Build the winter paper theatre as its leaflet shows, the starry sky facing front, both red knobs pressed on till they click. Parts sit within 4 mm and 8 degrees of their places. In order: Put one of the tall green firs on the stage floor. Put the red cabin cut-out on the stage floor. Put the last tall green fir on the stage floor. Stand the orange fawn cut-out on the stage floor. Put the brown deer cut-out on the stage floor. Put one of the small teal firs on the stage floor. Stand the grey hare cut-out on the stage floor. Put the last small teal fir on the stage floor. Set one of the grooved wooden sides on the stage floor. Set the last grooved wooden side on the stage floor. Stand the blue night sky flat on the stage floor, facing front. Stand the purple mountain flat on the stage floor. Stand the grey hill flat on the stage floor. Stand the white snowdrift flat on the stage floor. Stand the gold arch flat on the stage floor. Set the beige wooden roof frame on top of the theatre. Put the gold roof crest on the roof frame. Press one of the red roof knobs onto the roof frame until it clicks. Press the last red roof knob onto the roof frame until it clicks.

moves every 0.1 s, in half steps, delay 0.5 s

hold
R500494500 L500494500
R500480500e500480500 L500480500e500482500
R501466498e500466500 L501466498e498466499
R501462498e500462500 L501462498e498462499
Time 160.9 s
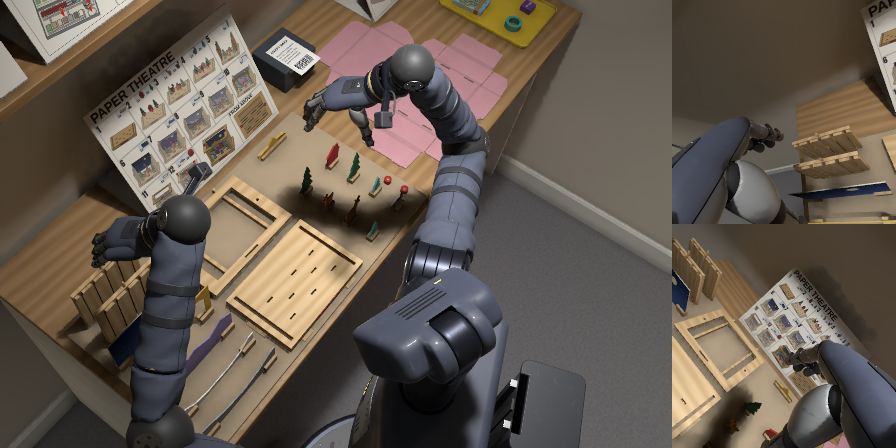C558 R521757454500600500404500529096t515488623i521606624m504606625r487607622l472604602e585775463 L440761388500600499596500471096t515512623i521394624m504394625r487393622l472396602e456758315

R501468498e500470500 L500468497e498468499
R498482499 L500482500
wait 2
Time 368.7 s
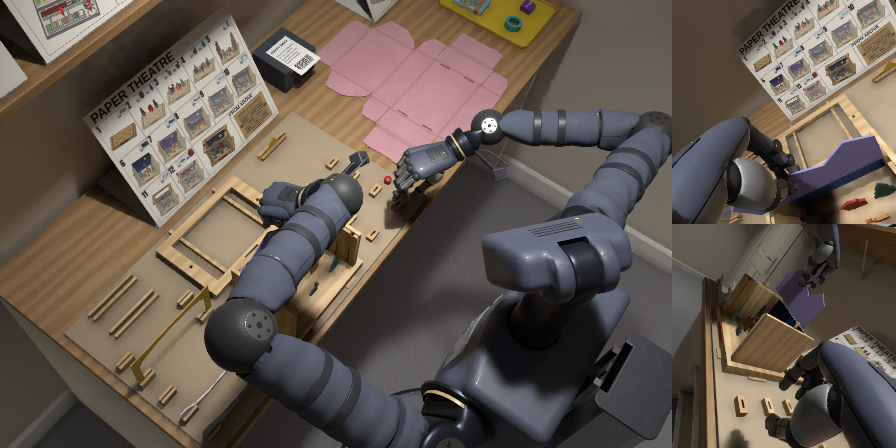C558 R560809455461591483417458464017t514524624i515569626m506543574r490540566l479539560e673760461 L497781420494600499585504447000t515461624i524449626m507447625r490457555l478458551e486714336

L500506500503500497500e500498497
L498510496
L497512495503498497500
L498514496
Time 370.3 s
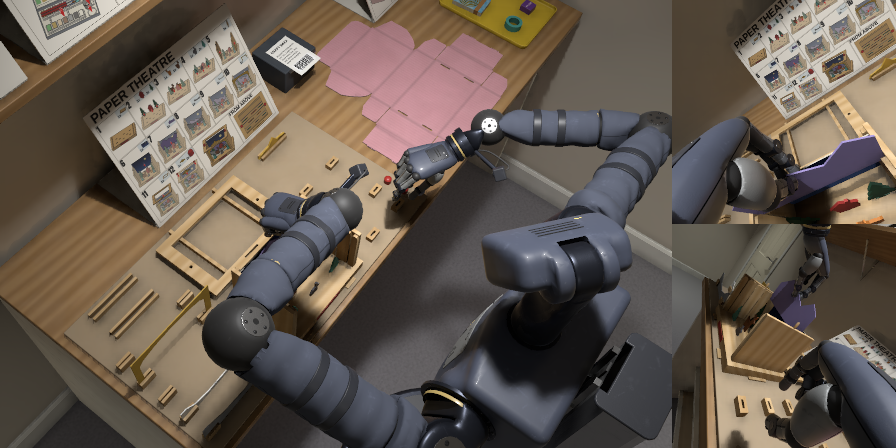C558 R560809455461591483417458464017t514524624i515569626m506543574r490540566l479539560e673760461 L497789420493600504585508448000t515461624i524449626m507447625r490457555l478458551e485716337

L503562497516500521500e480590533
L503558497511500515500e482586524
L501548498e487566513
L498542499e492550506
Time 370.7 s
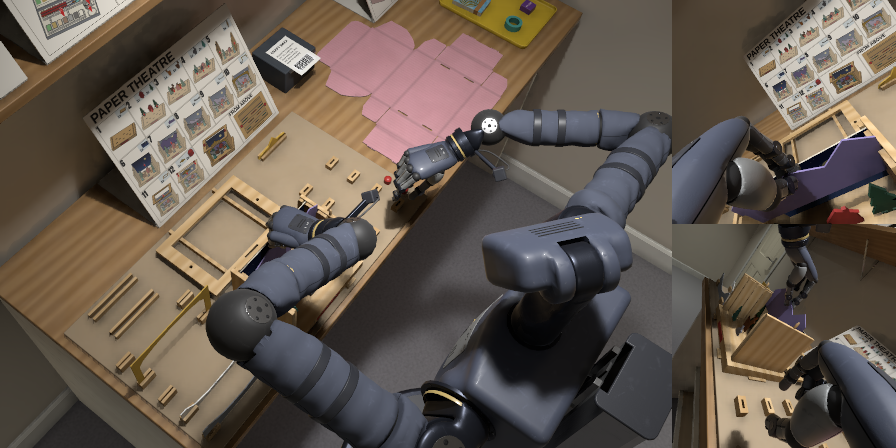C558 R560809455461591483417458464017t514524624i515569626m506543574r490540566l479539560e673760461 L498797420477596515582527450000t515460624i525448626m507446625r490458557l478459551e485719342

L498538499t501494498i499504498m499504498e492546501
L500522500t500498500i499501500m500501500e493530496
L500508500t500501500i500499500m500499500e497510497
Lt500502500i500498500m500498500
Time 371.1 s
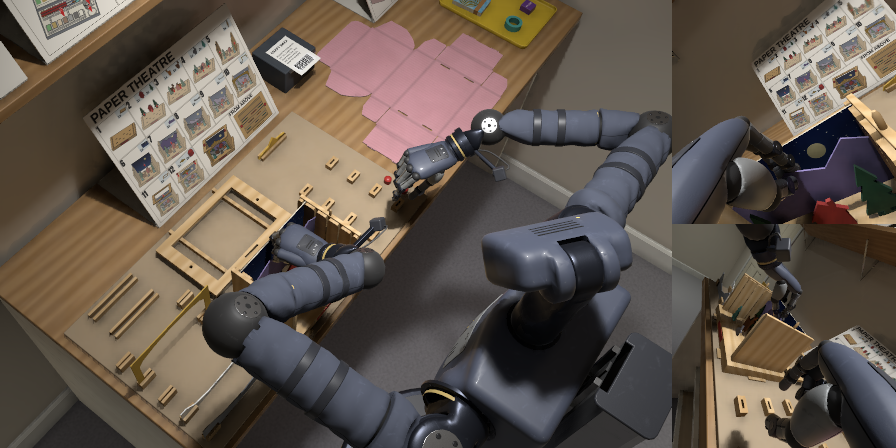C558 R560809455461591483417458464017t514524624i515569626m506543574r490540566l479539560e673759461 L498809420465591524577542453000t515460624i525448626m507446625r490458557l478459552e482735348

Lt500504500i500497500m500497500
Lt500504500i500496500m500496500
Li499494500r500501502l500501502
Lt500501500i499496499r500502506l500502506
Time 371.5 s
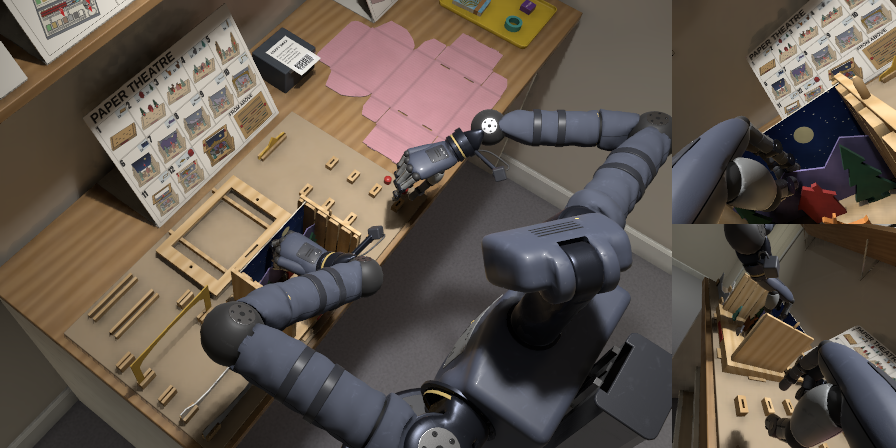C558 R560809455461591483417458464017t514524624i515569626m506543574r490540566l479539560e673760461 L498815420465591524577542453000t515461625i525447627m507445626r490458557l478459552e480745349

Li499498499
Lm499499500l500500502
L500496500m499500499r500500502l501500502
L500480500r500500502
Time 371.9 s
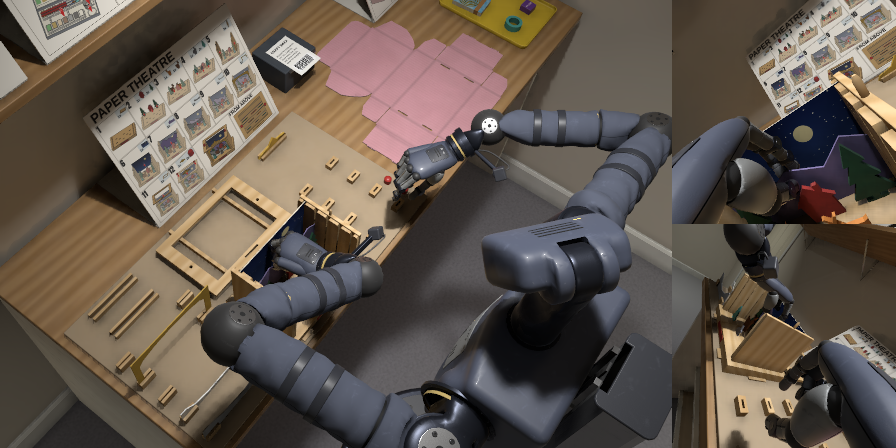C558 R560809455461591483417458464017t514524624i515569626m506543574r490540566l479539560e673760461 L498815419465591524577542453007t515465624i525443626m507442626r490458557l478459552e480745349

L500462500r500500502
L501454498i500501500m500499500r500500502l500500502
L503452497e501466490
L501448496500500497500l500500501e500460484
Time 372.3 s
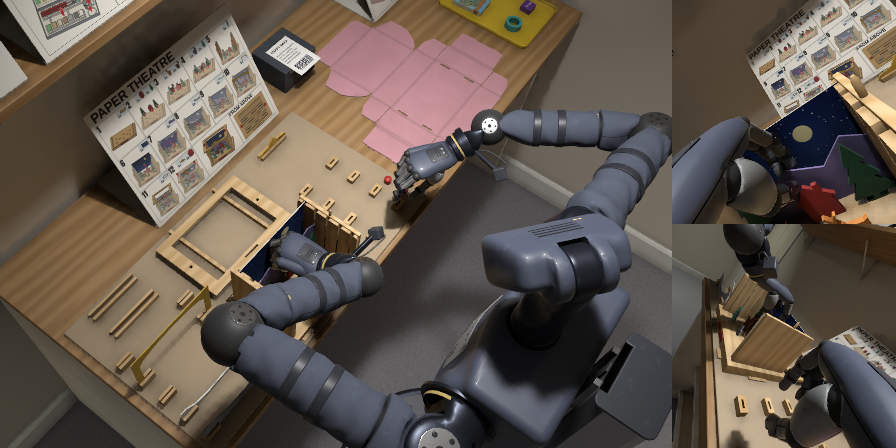C558 R560809455461591483417458464017t514524624i515569626m506543574r490540566l479539560e673760461 L498815419465591524577542453010t515465625i524440625m506441626r490460563l478460557e480745349

L499442494497500495500
L494428482492502488500
L488420461487506481500t500503500i500497500m500498501
L481442432484506479500e478460396
